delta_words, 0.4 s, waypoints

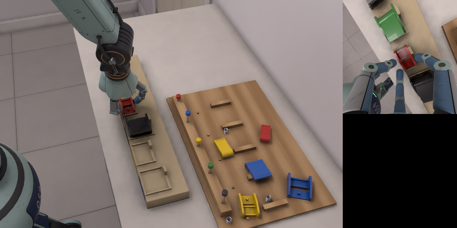R -135 733 733, -7 96 27, 72 24 -65, 37, tips 0 -17 146, 39 23 147, -15 9 147. Base. Camera 794, 0 73 69, 100 0 0

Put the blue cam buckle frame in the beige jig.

R right 26 up 32 near 14 tipaway 1 close 1t500500500i501501500m500500499 B500500500
